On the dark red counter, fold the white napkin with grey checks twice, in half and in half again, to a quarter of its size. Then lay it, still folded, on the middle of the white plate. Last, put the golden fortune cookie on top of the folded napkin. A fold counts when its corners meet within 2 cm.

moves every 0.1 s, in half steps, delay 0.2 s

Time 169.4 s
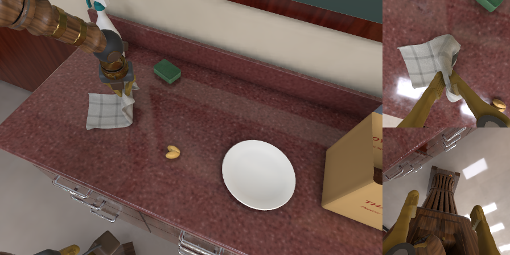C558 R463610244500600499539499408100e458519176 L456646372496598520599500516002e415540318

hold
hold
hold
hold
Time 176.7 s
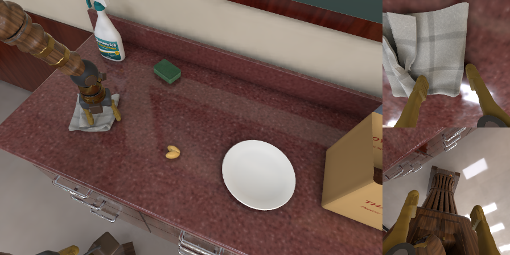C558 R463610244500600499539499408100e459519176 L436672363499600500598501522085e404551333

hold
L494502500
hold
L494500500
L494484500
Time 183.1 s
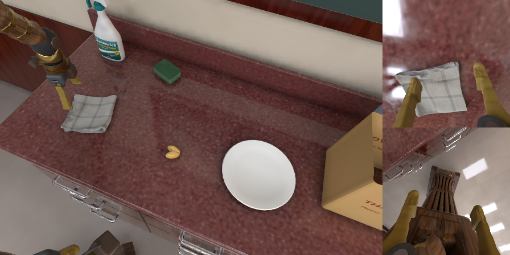C558 R463610244500600499539499408100e459519176 L407664382500600498500502600100e393549335

L498498498500374500460
L498498500502366500460e580524488
L496498500502364500465
L496496500502364500500
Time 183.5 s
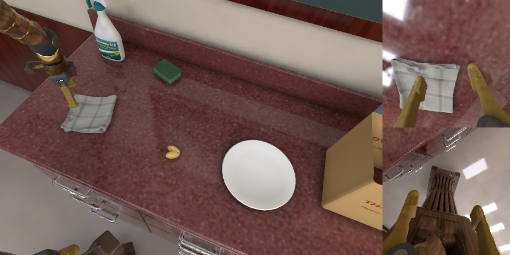C558 R463610244500600499539499408100e459519176 L407664382501600498450502587061e400550334

L496496498500362500500
L498496498500364500500
L496498500500364500500
L496498500500364500500e577546480
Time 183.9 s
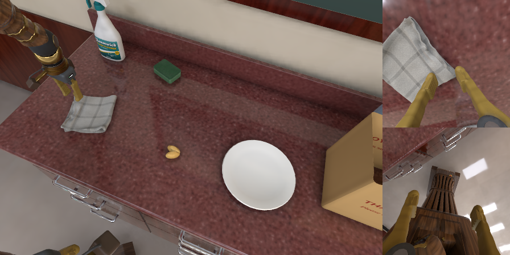C558 R463610244500600499539499408100e459519176 L407664382501600499403501523036e409551331

L496498500500362500500
L498498498502362500500
L498498498502364500500
L496498498502364500500
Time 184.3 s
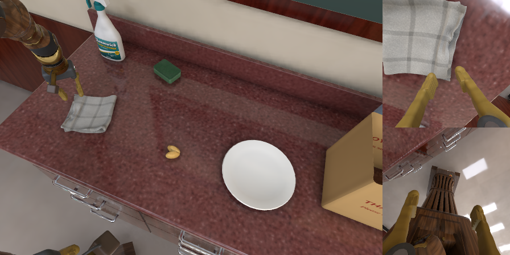C558 R463610244500600499539499408100e458519176 L407664382501600500412501453036e416555329

L496498500500364498500e559556480
L496498500500362498500
L498498498500362500500
L498498496502370500500
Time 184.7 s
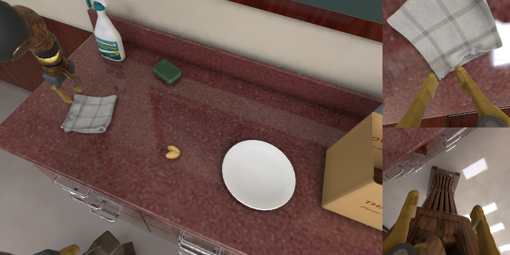C558 R463610244500600499539499408100e458519176 L407664382500600501474501404036e424559326

L506496490504406494500
L515494482510448486500e521498479
L527492473515480478500e511474478
L535490465521492471500e503460476
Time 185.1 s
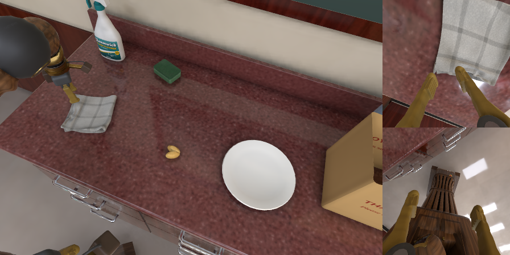C558 R463610244500600499539499408100e458519176 L408664382501600502550502414036e430563323

L539488461523492469500e491452478
L541488459523492467500e485450480
L541488457523492467500e486458484
L541488457523492467500
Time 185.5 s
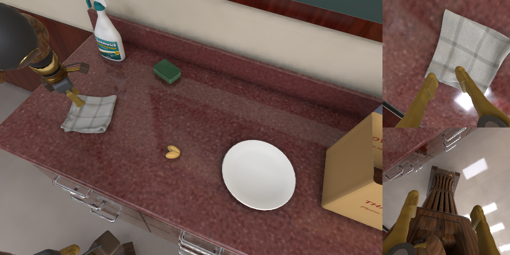C558 R463610244500600499539499408100e459519176 L414663377514598513556503417036e428556321

L541488455523492467500
L543488457523490467500
L541488457525490467500
L541488459525490467500
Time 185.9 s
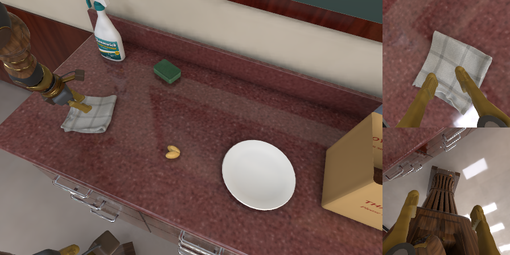C558 R463610244500600499539499408100e459519176 L423660369533590530562503421036e425547317

L541488459525492467500
L541488459523492467500
L539488459523492469500
L535492463521492471500
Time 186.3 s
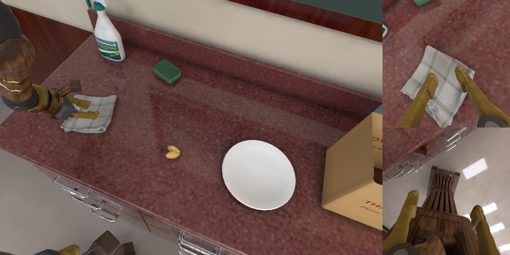C558 R463610244500600499539499408100e459519176 L431658362547576544567502425036e431551314

L523510471517494478500
L514528484
L502530492
L498516498502500498500
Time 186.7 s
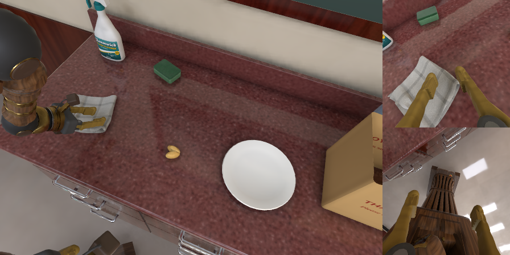C558 R463610244500600499539499408100e459519176 L436657356555563554570500429036e434555314

L496504498
hold
hold
hold
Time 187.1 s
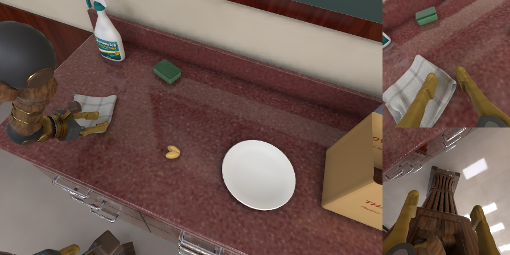C558 R463610244500600499539499408100e459519176 L437661356556561556570500429036e436561315

hold
L496500498
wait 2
L496522500
L498542500e504544514
L498554500e475536545
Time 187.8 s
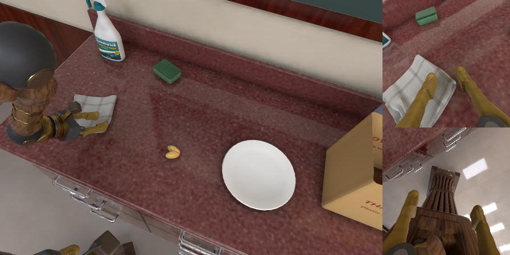C558 R463610244500600499539499408100e459519176 L437661356556561556570500429036e436561315

L498546500e444516566
L496526500500500498500e446502556
L496510498e471500527
hold
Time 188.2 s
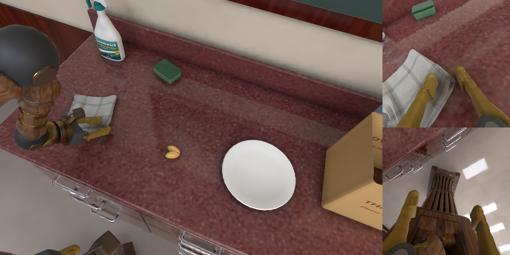C558 R463610244500600499539499408100e459519176 L437670356556560556571500429036e428565326

hold
hold
hold
L498506498498502500464
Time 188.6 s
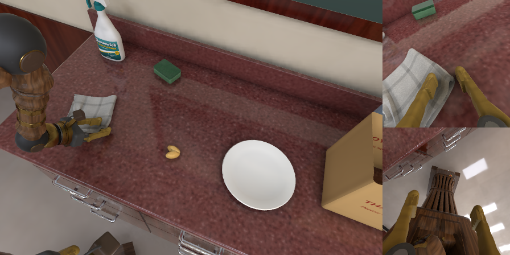C558 R463610244500600499539499408100e459519176 L437670356557560557570501429036e427565327

hold
hold
hold
hold
L496504498498500500500
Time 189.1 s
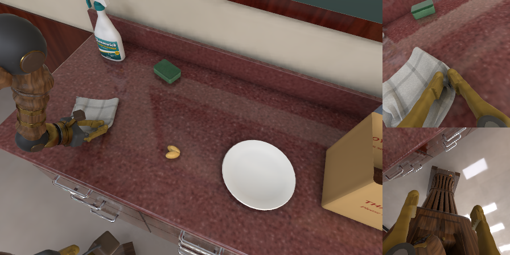C558 R463610244500600499539499408100e459519176 L437670356557560556570501429002e427566327

hold
hold
L512480508
L529460519498502500500
L553440537498502500500
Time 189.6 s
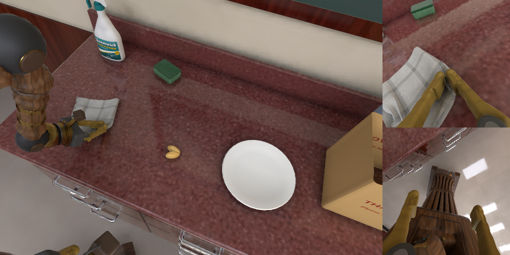C558 R463610244500600499539499408100e459519176 L437670356557560556570500429002e426565327

L571438546
L592454553500502502500
L608474557e539490455
L618490553e566522444
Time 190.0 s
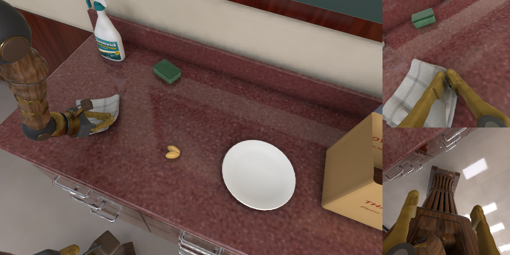C558 R463610244500600499539499408100e459519176 L447661362558561555569499428002e426553321

L623496547500500500500e578540440
L627498537500502500500e573548448
L629498528500504500500
L631498520500510500500
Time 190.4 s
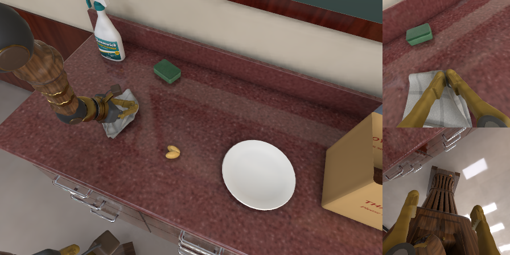C558 R463610244500600499539499408100e458519176 L468659371557561554569500427002e435555312

L630498512500514498500
L632498502500516498500e534566493
L632498492500516498500e534570493
L630500480500518500500e530574499
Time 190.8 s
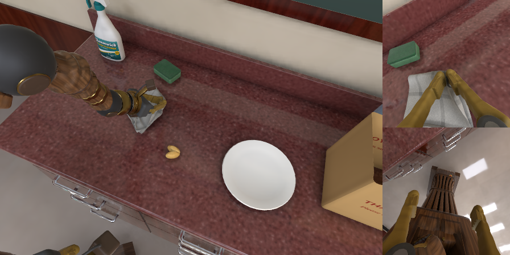C558 R463610244500600499539499408100e458519176 L488659375560561552566500424002e439559310

L629500470500520500500
L627500458500520500500
L625502447500520500500
L618502431500520500500
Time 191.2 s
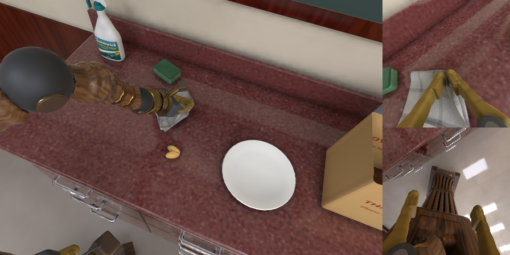C558 R463610244500600499539499408100e458519176 L511659374565562545558499418002e443566308

L614502421500522500500
L606498409498522498500
L595494405500522498500
L577490406500520498500
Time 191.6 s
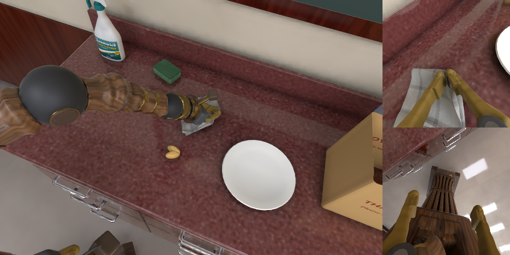C558 R463610244500600499539499408100e458519176 L534660365569562537548500412002e446574308

L560490410500518498500
L530492433
hold
L489496472500504498500
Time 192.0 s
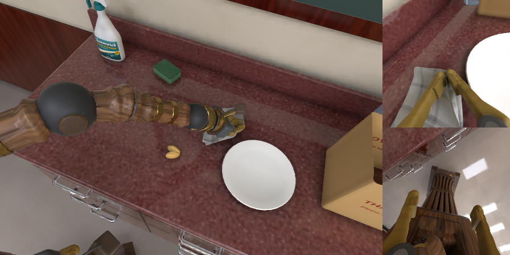C558 R463610244500600499539499408100e458519176 L551658352573562529538499407002e447584309

hold
hold
hold
hold
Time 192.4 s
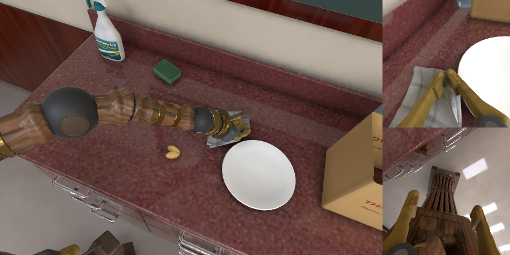C558 R463610244500600499539499408100e459519176 L554659349574562527536499407002e447587309

hold
hold
hold
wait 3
L495494454502504498500
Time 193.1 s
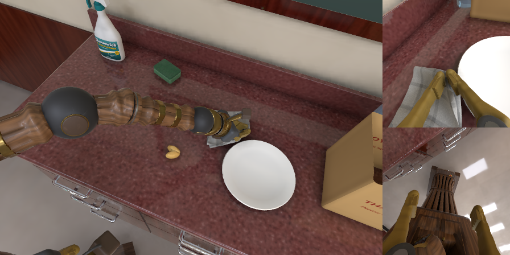C558 R463610244500600499539499408100e459519176 L554659349574562527536499407002e447587310

L506494426504508498500
L515492398504512498500
L519492385504514498500
L517494381502516498500
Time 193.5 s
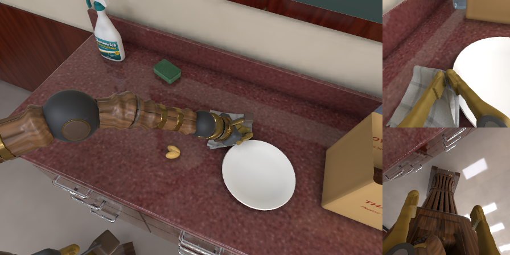C558 R463610244500600499539499408100e459519176 L556659344575561526533499406002e448587307

L515496380500516498500
L511498380500518500500
L507504378500518500500
L503510380500518500500
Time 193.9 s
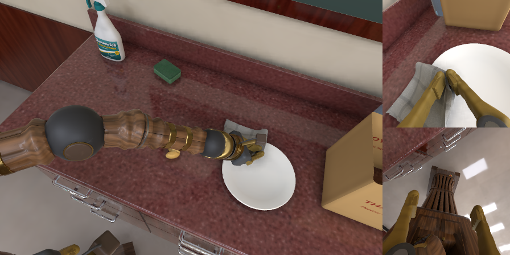C558 R463610244500600499539499408100e458519176 L562659327577561520525500403002e452586298

L497516380500516498500
L491522392500514498500
L487524406500512498500
L482518434
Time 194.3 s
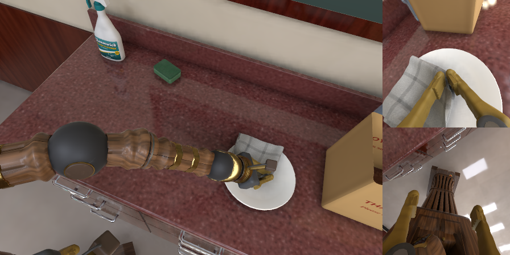C558 R463610244500600499539499408100e458519176 L567661308578561512515500401002e456587289

hold
hold
L474498483500502500500
hold
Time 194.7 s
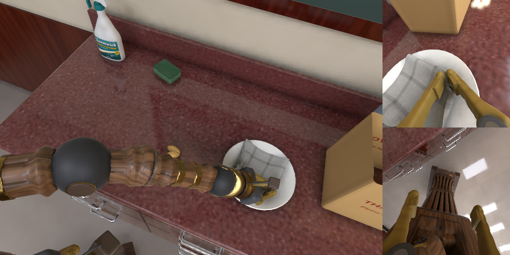C558 R463610244500600499539499408100e458519176 L568664302579561510512500401002e456590286

hold
hold
L472494483
hold
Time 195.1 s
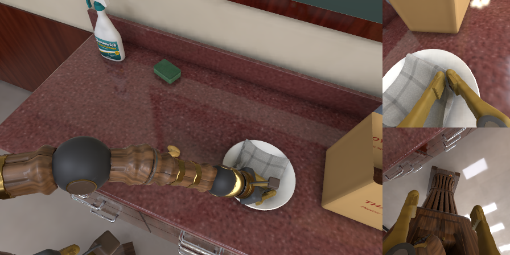C558 R463610244500600499539499408100e459519176 L568665302579561510512500401002e456591287

L474494483500502500500
hold
hold
hold
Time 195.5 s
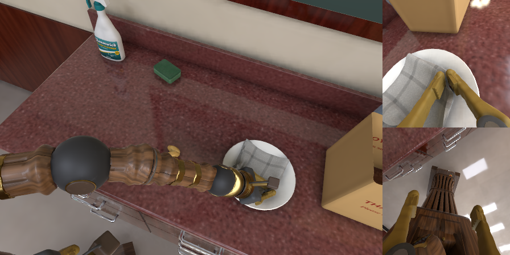C558 R463610244500600499539499408100e459519176 L567664302578561509512500401002e456590286

hold
hold
hold
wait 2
L475494481
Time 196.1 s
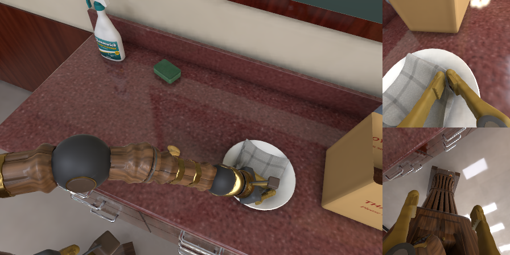C558 R463610244500600499539499408100e459519176 L567665302578562509512500401002e456590287

L477494471
L479494459500504500500
L479494459
hold
hold
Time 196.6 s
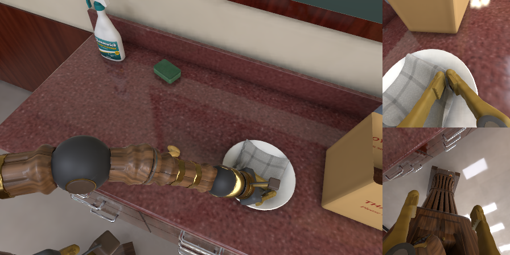C558 R463610244500600499539499408100e459519176 L568664301578562509511500401002e456590286

hold
hold
hold
hold
L475494481500500498540
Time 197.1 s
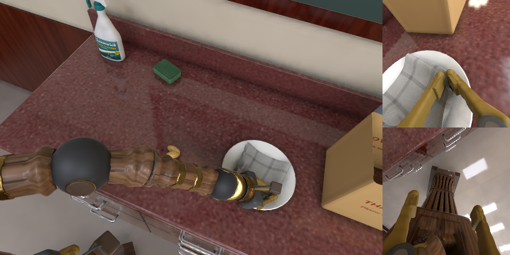C558 R463610244500600499539499408100e459519176 L568664299578562508510500401002e456590286

L475492479500500498540
L477488477500502498540
L477482477500502498536
L477466479
L473448479
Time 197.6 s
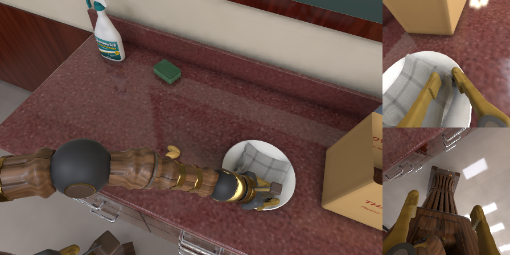C558 R463610244500600499539499408100e459519176 L568664298578562508510500401043e456589285

L456438489
L432440508
L413448530502500500500
L405458543e486438500
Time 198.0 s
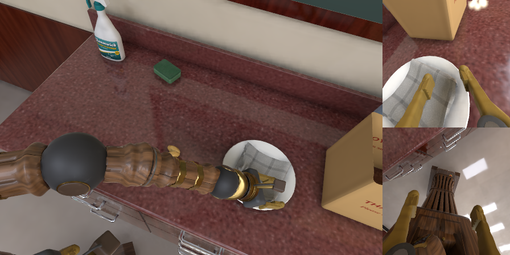C558 R463610244500600499539499408100e459519176 L567657298579561508511500401050e456581283

L411468542500500500500e486458516
L427478532e487476532
L450492515e493500540
L472500501
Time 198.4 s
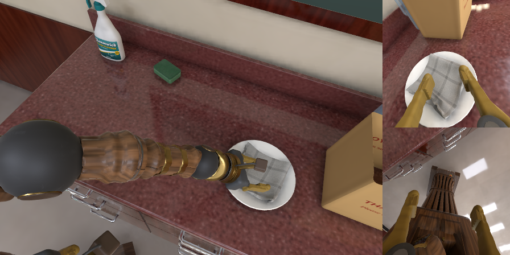C558 R463610244500600499539499408100e459519176 L555647307580560510512501401050e454564277

hold
hold
hold
L468504501500498502520
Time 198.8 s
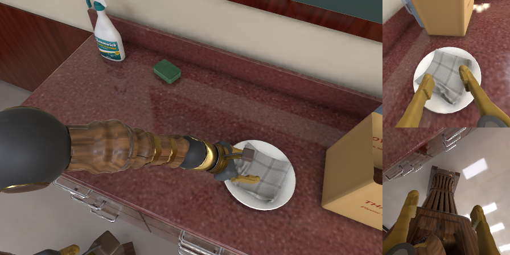C558 R463610244500600499539499408100e459519176 L549645311579560510512501401050e452560278

L442504512500492500500
L411506526500488500500e498494502
L391506533498484500500e494488508
L379506541498482502500e491482518
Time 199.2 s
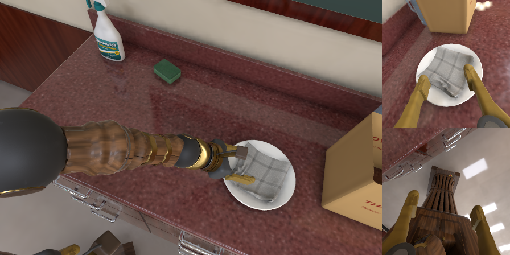C558 R463610244500600499539499408100e458519176 L544646313579560512514501401070e451558276

L373508544498482502500e487482530
L371508544500482502500e489484532
L369510546500482502500
L369508546500482502500
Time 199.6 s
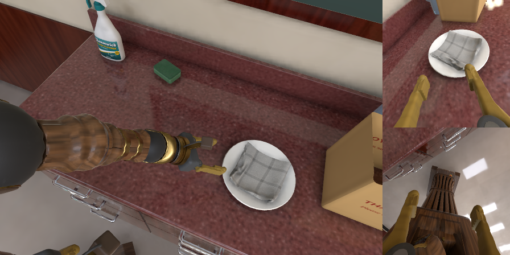C558 R463610244500600499539499408100e459519176 L521647321577560521526500403070e448550275

L371512546498480502500
L383522541498482502500
L399538537500484502500
L433554524
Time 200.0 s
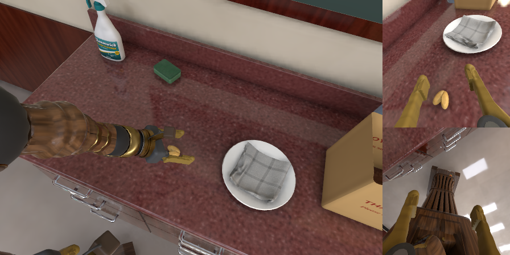C558 R463610244500600499539499408100e459519176 L502648328574561528535500406070e446547276

L464560511
L486546502
hold
hold
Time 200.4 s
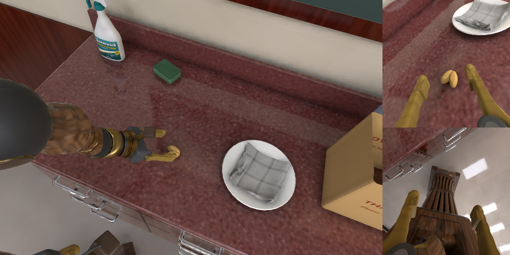C558 R463610244500600499539499408100e459519176 L492658332572562532540501408070e449555282

hold
hold
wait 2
L498498496
L500498496
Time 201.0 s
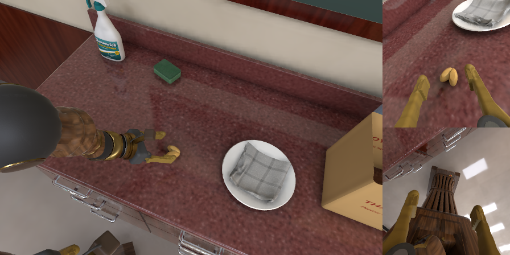C558 R463610244500600499539499408100e459519176 L492659332572562532540501408070e449555282

hold
L498498498
hold
hold
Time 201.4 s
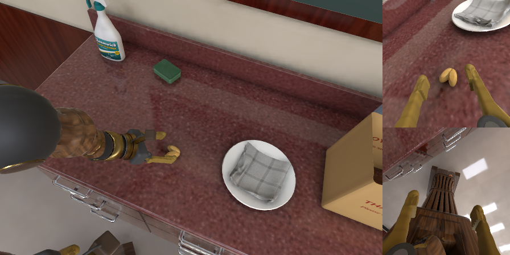C558 R463610244500600499539499408100e459519176 L492659332572562532540501408070e449555281

L506512504498500500491
L516526508
L522536509498502500500
L520536507498502500500
L516536506
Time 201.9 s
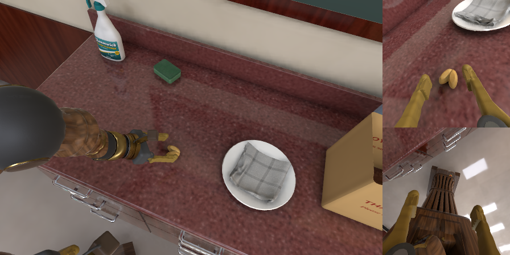C558 R463610244500600499539499408100e459519176 L495663333572562531540500408061e450558283

L512532504
L508522502
L502510500
hold
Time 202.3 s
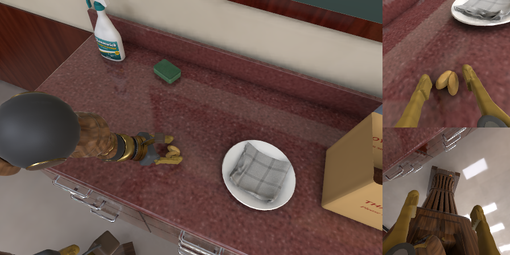C558 R463610244500600499539499408100e459519176 L497668334572562530539499408061e452563285

hold
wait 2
L498500498500500500483
hold
hold
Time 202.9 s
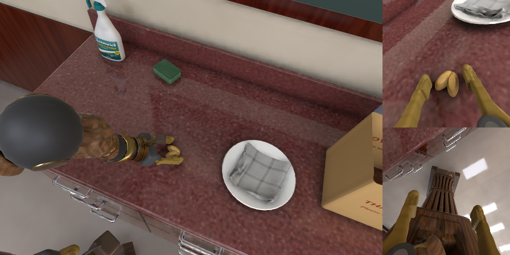C558 R463610244500600499539499408100e459519176 L498669334572562531539499408061e452564286

hold
L496498498
hold
hold
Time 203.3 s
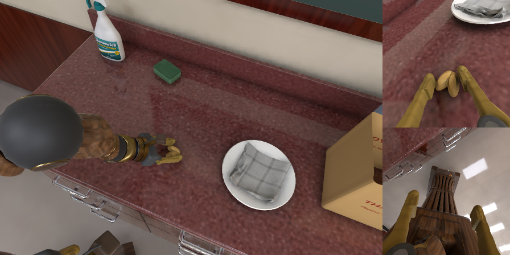C558 R463610244500600499539499408100e459519176 L498669335572562531539500408044e452564286

hold
L498498498500500500497
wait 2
L496498498500500500497
hold
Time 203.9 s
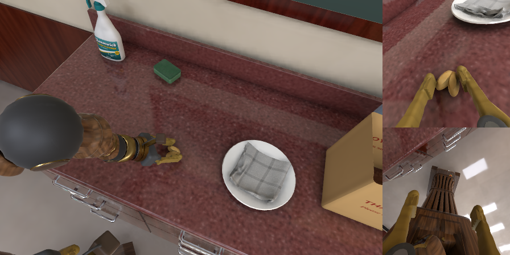C558 R463610244500600499539499408100e459519176 L498669335572562531540500408042e452564286

L496500498500500500496
L498500498500500500509
L498500498500500500490
hold
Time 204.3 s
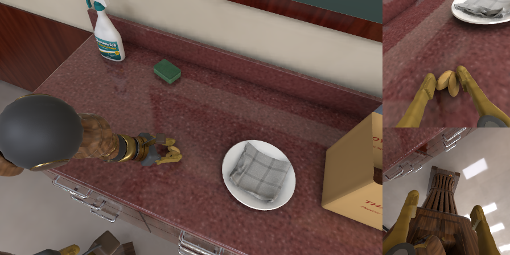C558 R463610244500600499539499408100e459519176 L498669335572562531540500408041e452564286

L496498496500500500509
L496498496500500500490
hold
hold
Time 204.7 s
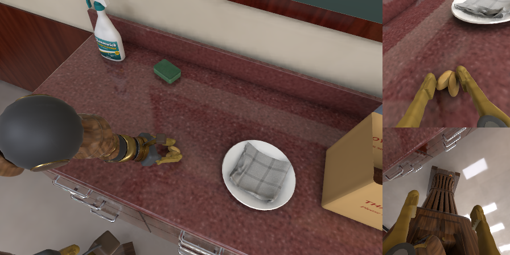C558 R463610244500600499539499408100e459519176 L498669335572563531540500408041e452564285

L498472498
L498444498500500498510
L504412496
L516400492500502500497
